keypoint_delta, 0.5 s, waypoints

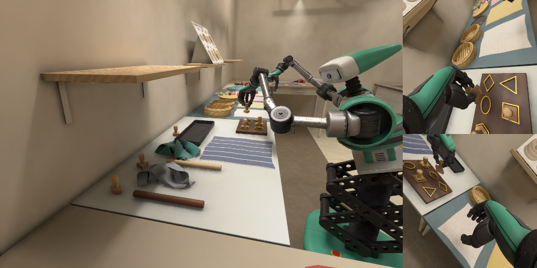R 474 213 1539, -1 100 0, -100 -1 -9, 47, tips 15 16 125, 21 78 125, 4 78 125, -12 78 122, -28 80 109. L 277 268 1306, -3 100 4, 38 5 -92, 12, tips 16 -35 123, 22 -61 124, 3 -63 125, -13 -58 121, -28 -60 109. Base. Camera 406, 0 33 94, 100 0 0

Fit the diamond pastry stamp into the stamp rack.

R500500500505501500496501499t500500500m500500500r500501500l501499500 L518537551491500516504500495t501486495i498507498m501508496 B500500500
